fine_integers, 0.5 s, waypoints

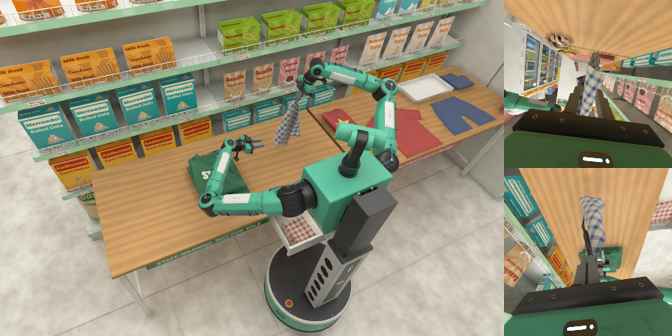R 619 -95 1259, 12 31 -94, -99 1 -13, 2. L 612 109 1011, -1 -97 -25, 100 -1 0, 30. Base. Camera -502 764 2359, 56 -30 -77, -43 -90 4
61885,-9468,125937,-20114,19833,1863,191,61206,10923,101122,14001,13948,-10849,2994,0,0,0

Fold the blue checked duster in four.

61299,-9522,126254,-20097,19788,1794,22,60738,10956,101415,14006,13929,-10802,2899,-12393,11,-40
